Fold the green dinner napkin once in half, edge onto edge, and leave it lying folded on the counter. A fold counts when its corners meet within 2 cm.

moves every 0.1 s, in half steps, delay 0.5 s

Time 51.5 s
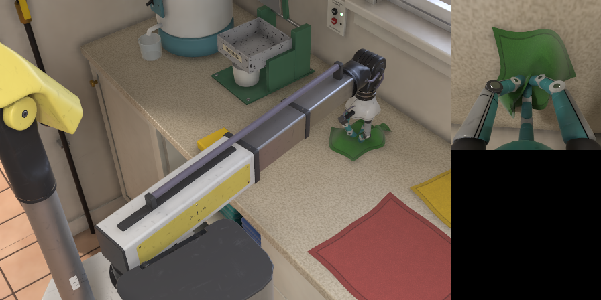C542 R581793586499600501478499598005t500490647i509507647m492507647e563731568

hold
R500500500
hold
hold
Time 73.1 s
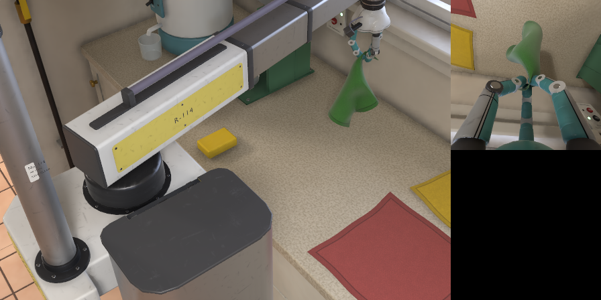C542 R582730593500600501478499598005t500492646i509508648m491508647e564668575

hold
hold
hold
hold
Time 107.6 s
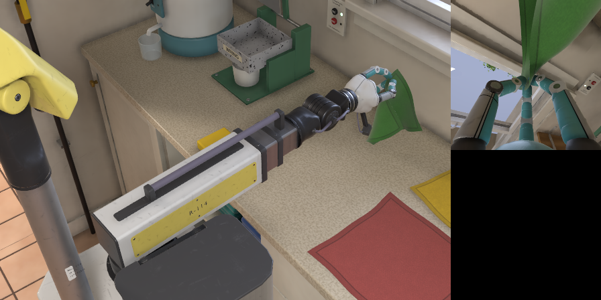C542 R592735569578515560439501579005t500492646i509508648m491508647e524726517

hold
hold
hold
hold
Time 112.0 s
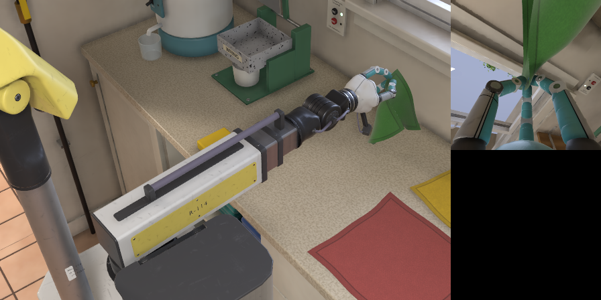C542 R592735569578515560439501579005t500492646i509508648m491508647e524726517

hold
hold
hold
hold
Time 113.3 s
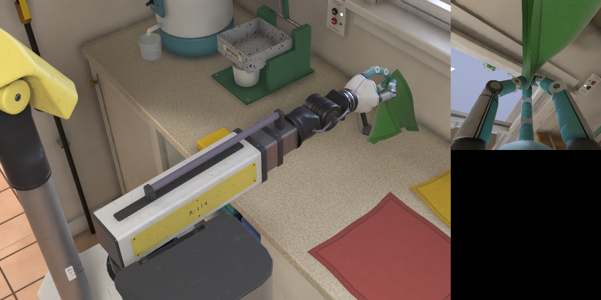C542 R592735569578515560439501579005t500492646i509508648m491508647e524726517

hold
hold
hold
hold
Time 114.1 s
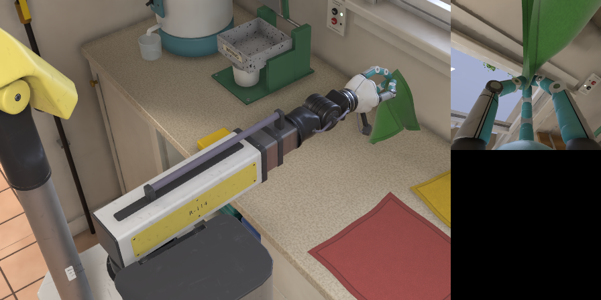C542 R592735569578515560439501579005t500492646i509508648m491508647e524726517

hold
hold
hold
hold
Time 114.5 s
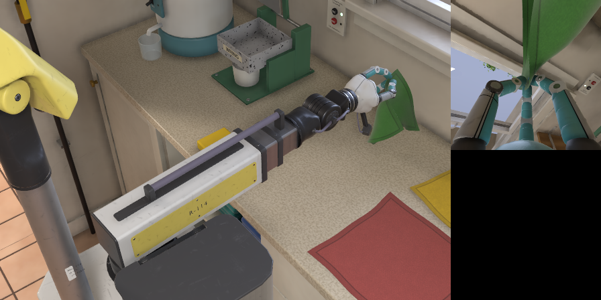C542 R592735569578515560439501579005t500492646i509508648m491508647e524726517

hold
hold
hold
hold
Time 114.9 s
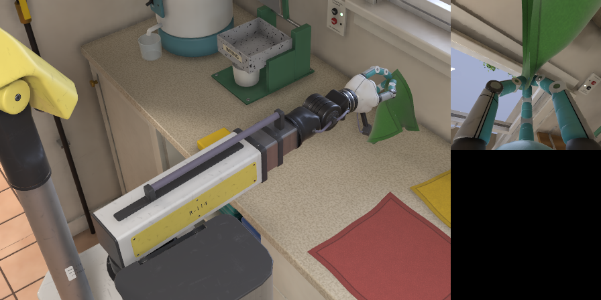C542 R592735569578515560439501579005t500492646i509508648m491508647e524726517

hold
hold
hold
hold
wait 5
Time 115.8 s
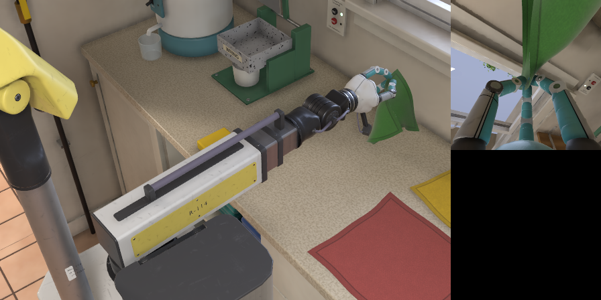C542 R592735569578515560439501579005t500492646i509508648m491508647e524726517

hold
hold
hold
hold
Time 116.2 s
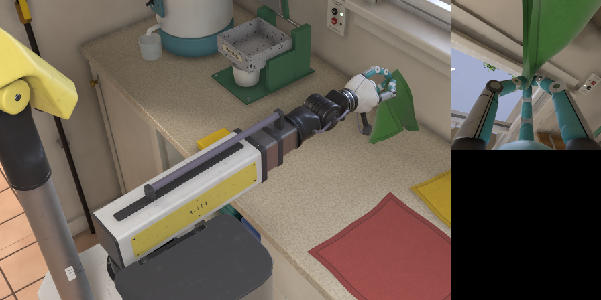C542 R592735569578515560439501579005t500492646i509508648m491508647e524726517

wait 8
R501498498
R504496498500502500500
R506494494501504498500
R508492491500506496500
R508490486498508492500
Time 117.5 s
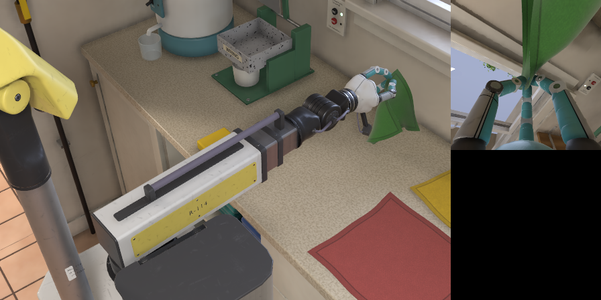C542 R592735569578515560439501579005t500492646i509508648m491508647e524726517

R508488486499510490500
R509486485497512489500
R512482484498514487500
R513482482498514487500
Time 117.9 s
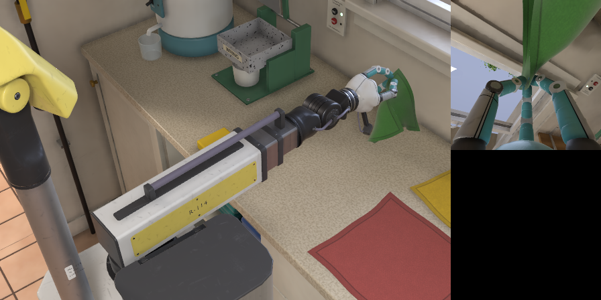C542 R593734568580514559441501580005t500492646i509508648m491508647e524725517

R513482482498512487500
R510484483497510489500
R508486486498510492500
R505490491500508493500
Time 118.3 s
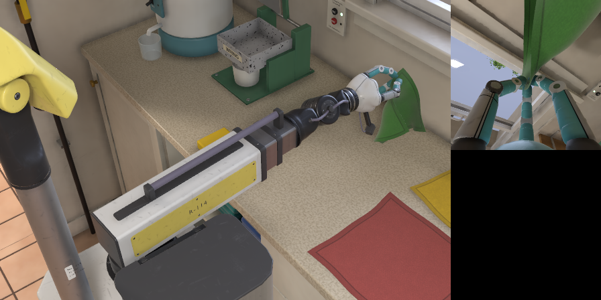C542 R595731565585509552447507585005t500492646i509508648m491508647e523725517

R503494495
R502496497499502497500
hold
hold
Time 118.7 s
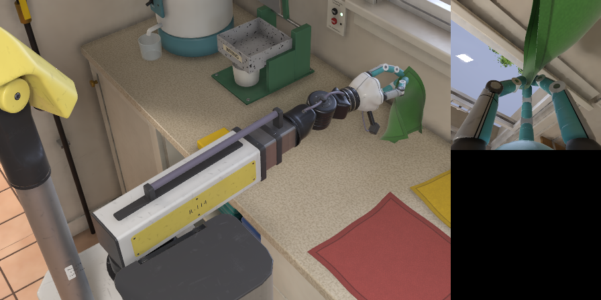C542 R597728561589504546454512588005t500492646i509508648m491508647e523725518

hold
R499502502
R499510502e500512500
R500524500e500526500
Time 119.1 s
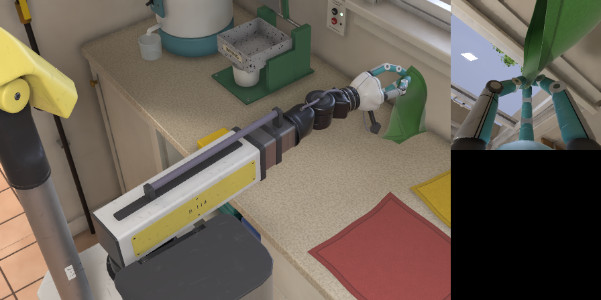C542 R598727560590502544457513589005t500492646i509508648m491508647e523725518

R500542500e500540500
R500554500e500546500
R500560500e500548500
R500556500e500548500
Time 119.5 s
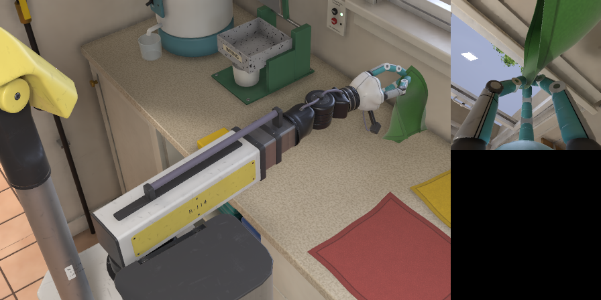C542 R598727561590502544457513589005t500492646i509508648m491508647e523725518

R500554500e500548500
R500552500e500548500
R500552500e500548500
R500548500e500548500
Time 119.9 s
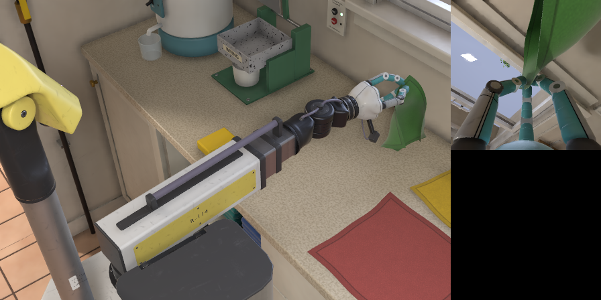C542 R598735561590503544456513589005t500492646i509508648m491508647e523732518

R500536500e498544499
R498520499e498526499
hold
hold
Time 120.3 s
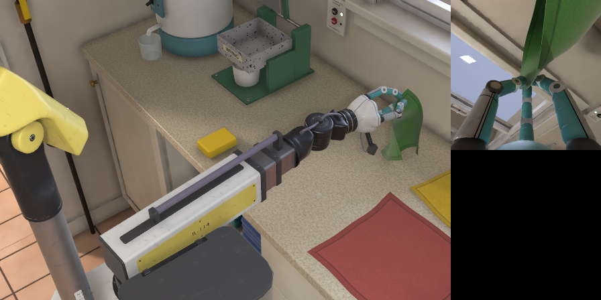C542 R598746560590503544456513589005t500492646i509508648m491508647e523742518

hold
hold
hold
hold
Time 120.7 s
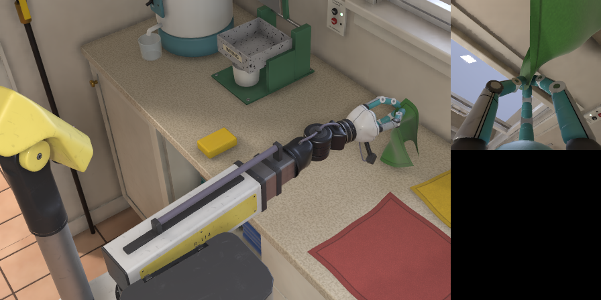C542 R598752560590502544457513589005t500492646i509508648m491508647e523751518

hold
hold
hold
hold
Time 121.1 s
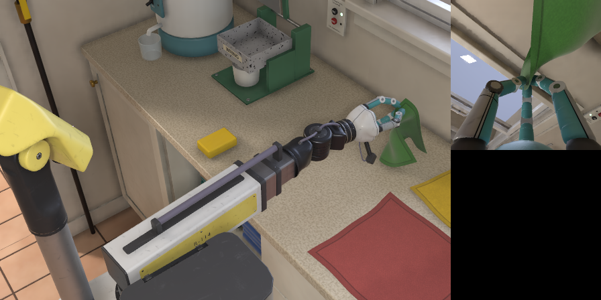C542 R598752560590502544457513589005t500492646i509508648m491508647e523750518

hold
hold
hold
hold
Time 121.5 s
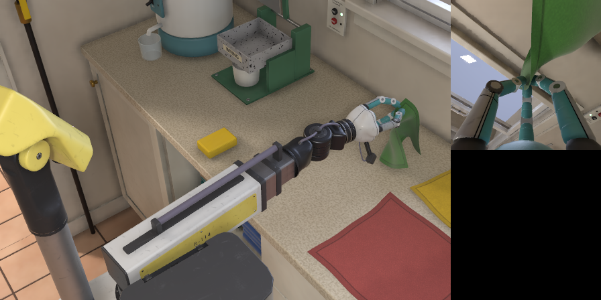C542 R598752560590502544457513589005t500492646i509508648m491508647e523750518

hold
hold
hold
hold
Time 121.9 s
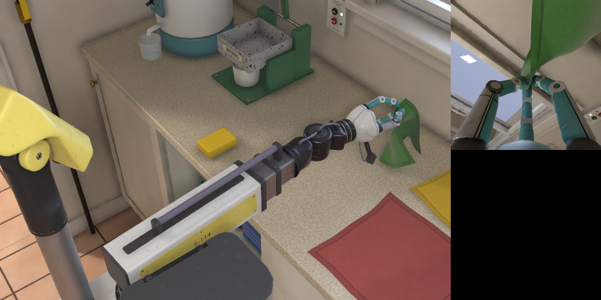C542 R598752560590502544457513589005t500492646i509508648m491508647e523750518

hold
hold
hold
hold
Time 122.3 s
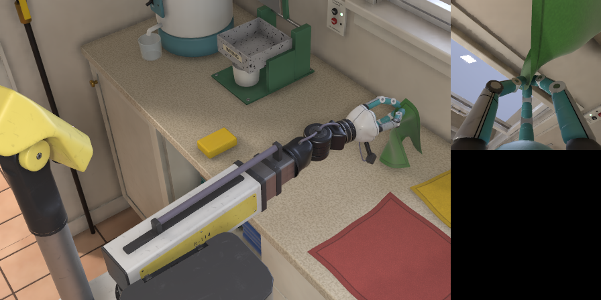C542 R598752560590502544457513589005t500492646i509508648m491508647e523750518

hold
R499500509
R499500518498498499500
R498502534498496499500
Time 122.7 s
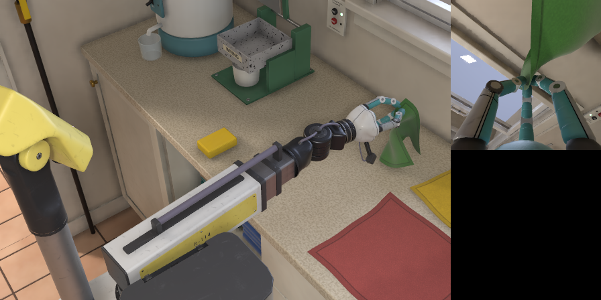C542 R598752560590502544457513589005t500492646i509508648m491508647e523750518

R499504546497496501500
R494506561496494502500
R489510570496492502500
R482512573495492504500
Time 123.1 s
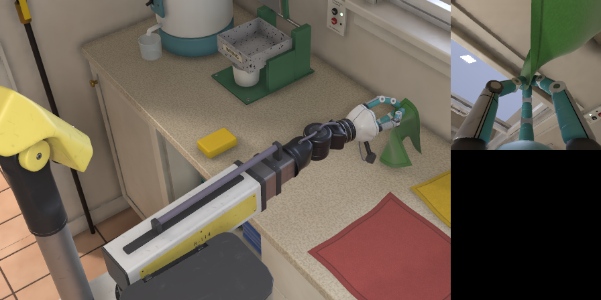C542 R598752561590502544456513589005t500492646i509508648m491508647e523750518

R476516572492490505500
R464518569486490504500
R452520565481488500500
R443524561472488497500
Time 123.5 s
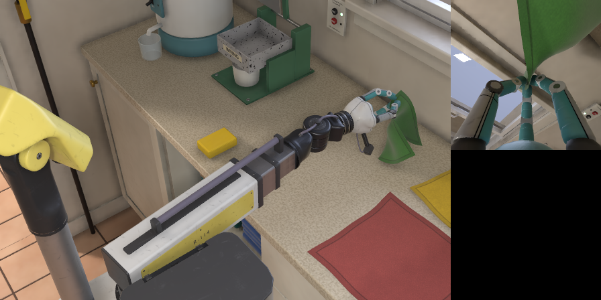C542 R597753572588504547453515587005t500492646i509508648m491508647e523750525

R438528558465486493500
R436528557459484490500
R438528554457482486500
R442528554455482485500
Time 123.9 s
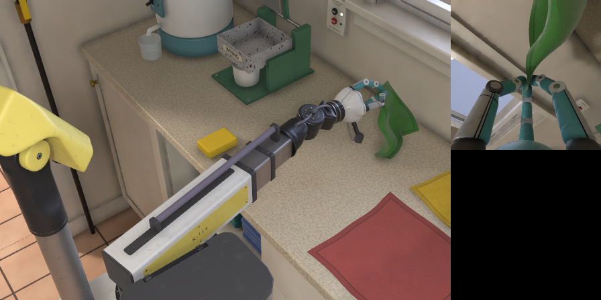C542 R591756586585509552447520583005t500493646i509508648m491508647e522750535

R445528558455480485500
R447530562455480485500
R448530560454478484500
R448532560455476485500
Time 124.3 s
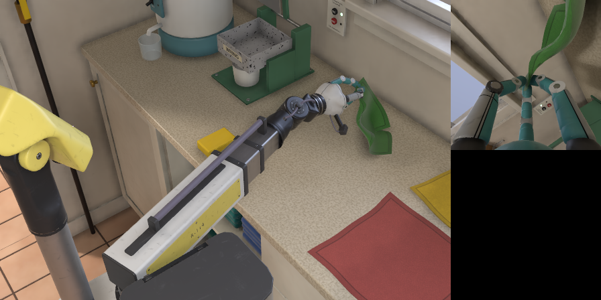C542 R577762600580519557441545567005t500493646i509508648m491508647e512750545

R446536559456476488500
R445540558458476492500
R444542555461476495500
R443542552464476497500
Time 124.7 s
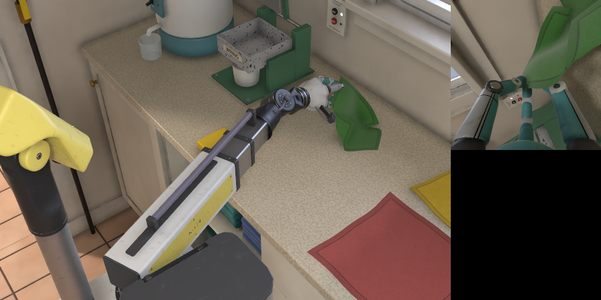C542 R566768612574529560440569540005t500493646i509508648m491508647e506750554

R443542550466478498500
R449536539471482502500
R459530529478486501500
R474520520485490502500
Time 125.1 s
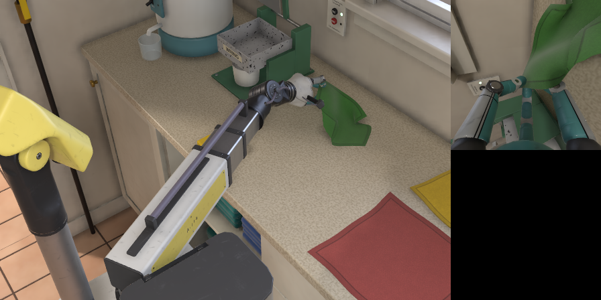C542 R554777624567542561441580509005t500493646i509508648m491508647e501750564

R486514512490494501500
R492508505
R496502502499498502500
hold
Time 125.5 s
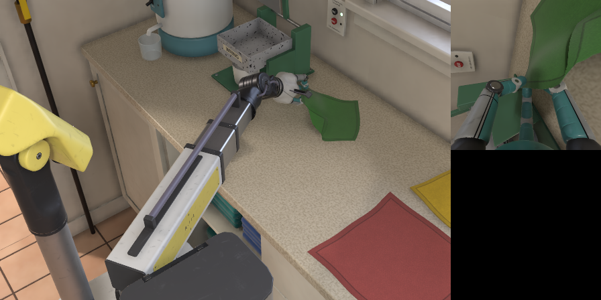C542 R545783631560553560442580487005t500493646i509508648m491508647e498750571

R502500501500500500500
hold
hold
hold
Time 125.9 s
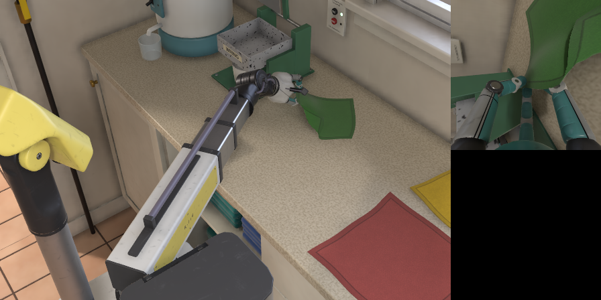C542 R542786633557558559442579479005t500493646i509508648m491508647e496750575

Rt500491499
Rt500492498
Rt500488501
Rt500484503
Rt500483503
Rt500484502
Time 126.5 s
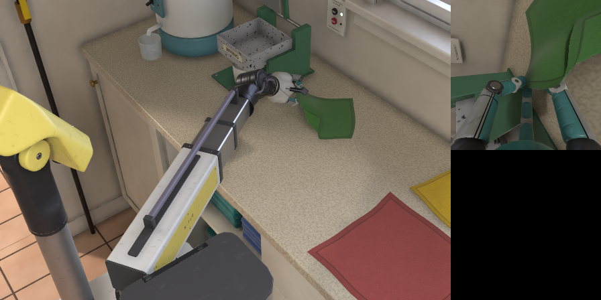C542 R542786634557558559442578479005t500492646i509508648m491508647e497750575

Rt500484501
Rt500484500
Rt500485499
Rt500488499
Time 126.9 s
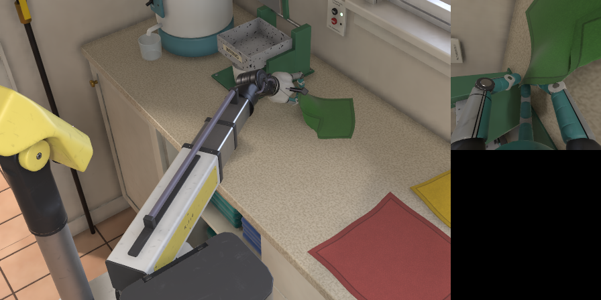C542 R542786634557558559442578479012t500479646i509505647m491505647e497750575

Rt500493499
hold
hold
hold
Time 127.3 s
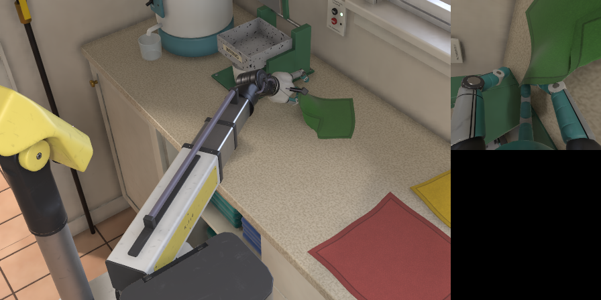C542 R542786634557558559442578479026t500458648i509505647m491505647e497750575

R493500496
R485502491
R470502487
R460500485
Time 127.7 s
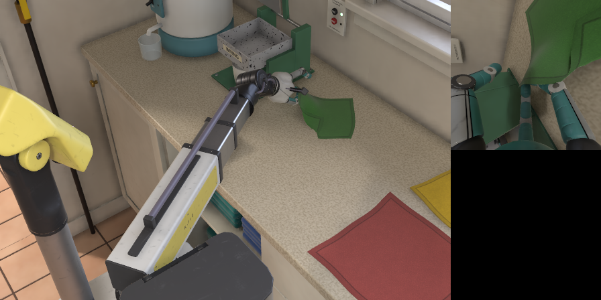C542 R542786634557558559442578479033t500446647i509505647m491505647e497750575

R452500483
R450500482
R462502486
R477502491
R490502497
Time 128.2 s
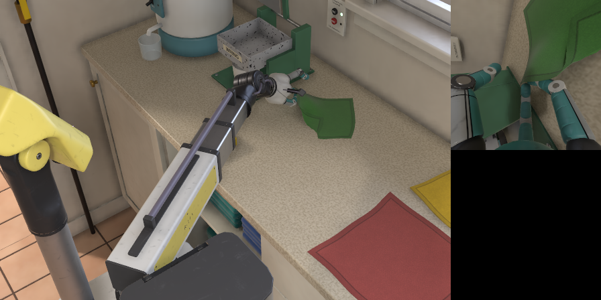C542 R538786632557558559441578479033t500446647i509505647m491505647e492750572

R497500498500500500500
R500500500
hold
hold
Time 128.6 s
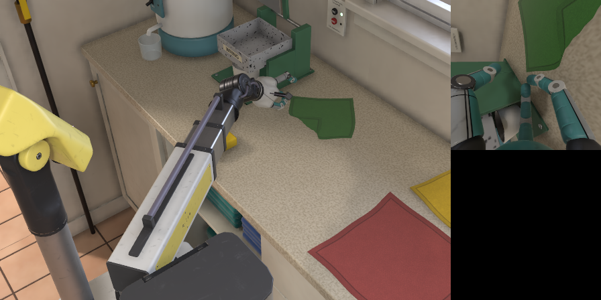C542 R530786629557558559442578479033t500446647i509505647m491505647e486750569

R500496500
R500486500e500486500
R500470500e500470500
R500452500e498458499
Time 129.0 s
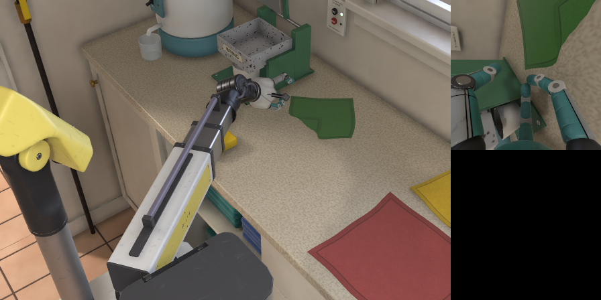C542 R528786629557558559441578479033t500446647i509505647m491505647e485750569

R500440500e497452498
R500438500e497452498
R500444500e498452499
R500448500496500502500e500452500
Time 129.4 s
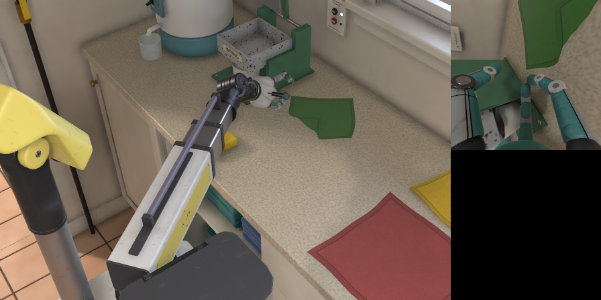C542 R528785629557558559441578479033t500446647i509505647m491505647e485750569

R500448500e500452500
R500446500e498452499
R500452500e502452501
R500468500e502460504
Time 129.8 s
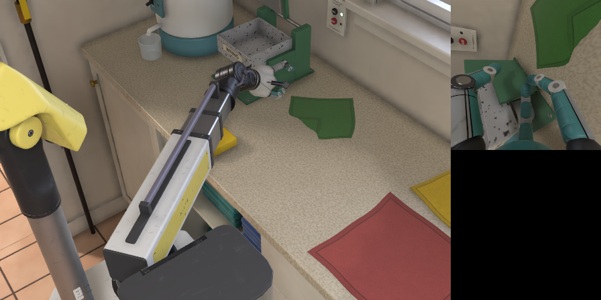C542 R528774629558556559443579480033t500446647i509505647m491505647e484740569

R500486500
R500498500
hold
hold
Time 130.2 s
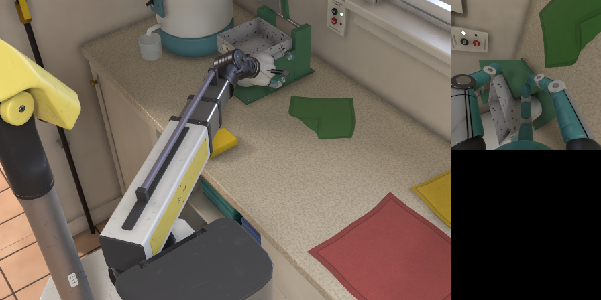C542 R528763629557557559442579480033t500446647i509505647m491505647e484728569

hold
R501502498499502502500t500520500i518510500m482510500
R504504498498504503500t500516500i524514500m476514500
R508508498499506506500t500508500i524514500m476514500
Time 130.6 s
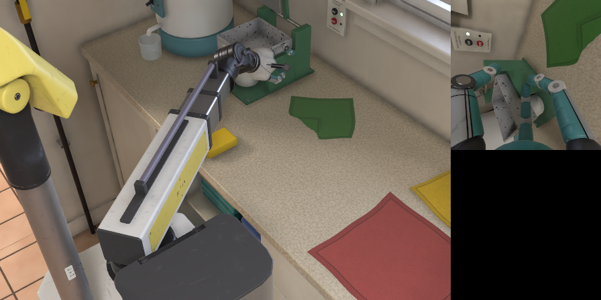C542 R528761629557558558442578479033t500446647i509505647m491505647e485725569

R513512498497508510500t500495499i518511499m482511499
R518518497496512511500t500491499i513508499m487508499
R521522496495514516500t500490500i511507500m489507500
R527528497496518519500t500490500i510505500m491505500
R533530496494522522500
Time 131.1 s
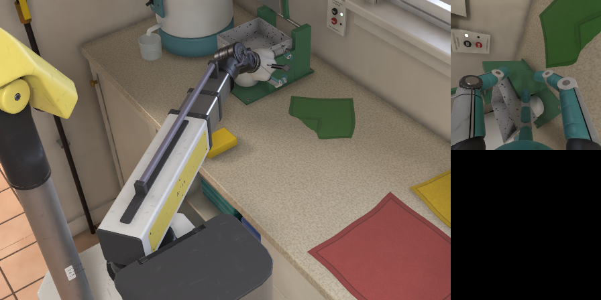C542 R529762628557559557440578480049t500461647i525514647m475514647e485725569

R537534496492524525500t500497500
R536536494491526527500i501501500m498501500
R538534495491526527500
R539532493491528527500
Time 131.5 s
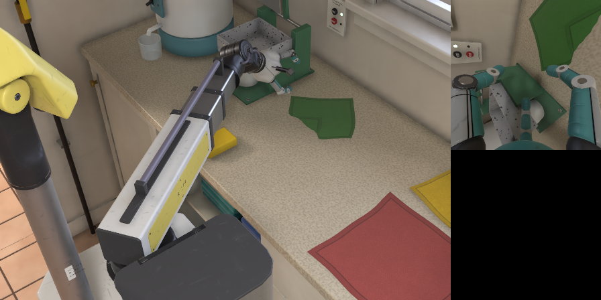C542 R532766627556566551432571483082t500451647i542525647m458525647e488725572

R541532494490528529500
R541530494490526529500
R541528497491526527500
R541524497491528527500
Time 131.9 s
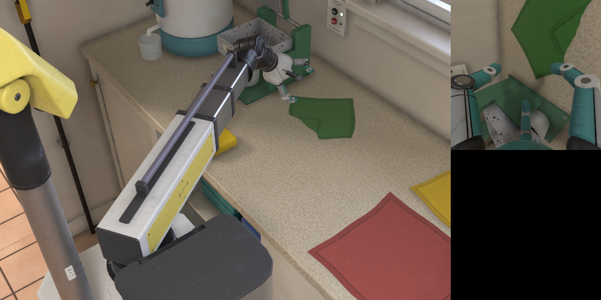C542 R541774626550579536417555495092t500446647i547527647m453527647e500725581

R543522495491528527500
R544520493491526527500
R544518493493526528500
R543516495493526528500
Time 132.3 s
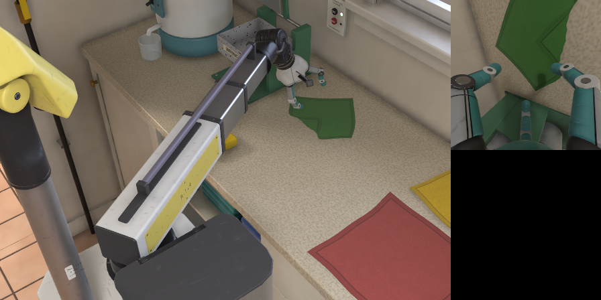C542 R549780624539589522408538508092t500446647i547527647m453527647e513725588

R540512496492526525500
R535508495491524523500
R528504496492520521500
R526502495494516518500
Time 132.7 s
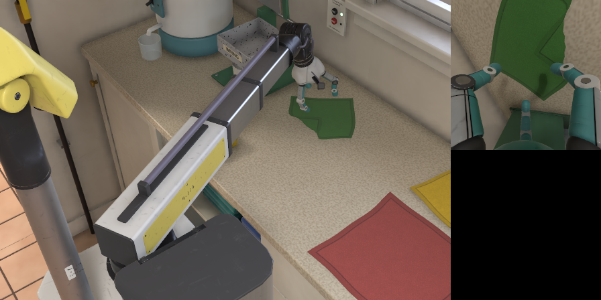C542 R556784623526596512405523522092t500446647i547527647m453527647e525725593

R521500496496514514500
R517500499497510512500
R512500500498508508500
R507500500498504503500
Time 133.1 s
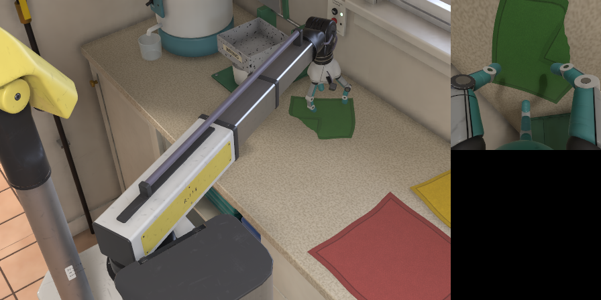C542 R563787622511599504408508538092t500446647i547527647m453527647e541725598

R502500501499502502500
R500500500
hold
hold
